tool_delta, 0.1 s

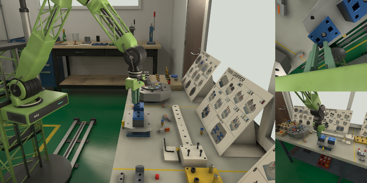R -10 426 969, 0 100 0, -49 0 -87, 16. Camera 535, 0 35 94, 100 0 0

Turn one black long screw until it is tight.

R501500500500500461500
